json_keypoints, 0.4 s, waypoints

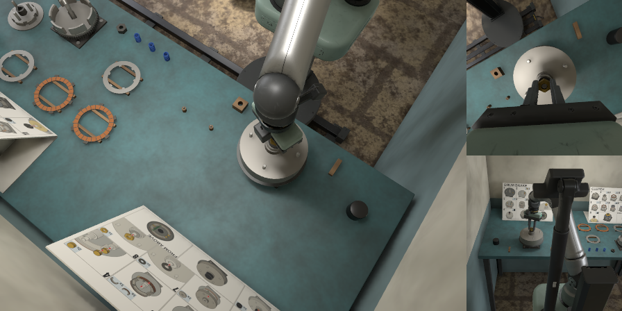R 511 223 136, -13 5 -99, 37 93 0, 23. Camera 811 318 863, -27 -19 -94, -58 81 0
{"arm": {"points": [526.4, 216.3, 254.9, 502.7, 202.6, 136.1, 518.8, 242.6, 136.1]}}

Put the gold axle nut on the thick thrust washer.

{"arm": {"points": [521.0, 208.2, 252.8, 503.7, 218.1, 134.0, 521.8, 227.5, 133.9]}}
